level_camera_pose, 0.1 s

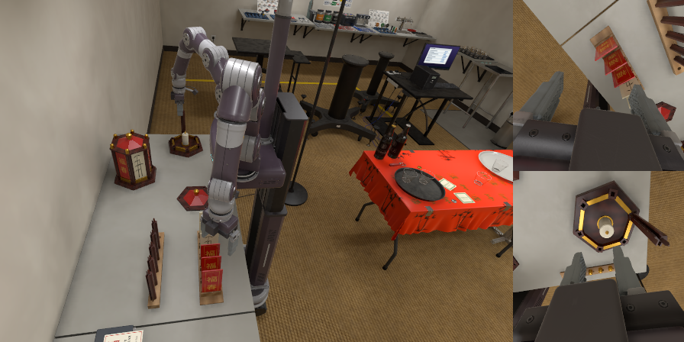R -333 840 1490, 0 100 1, -18 -1 98, 40. L -23 744 548, 0 100 -1, -82 0 57, 94. Base. Camera 1105, 8 63 77, 99 -13 0
R417710623500600501482499598040 L494686387500600499418500557094 B500500500

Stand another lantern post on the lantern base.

R418710606500600500494500600040
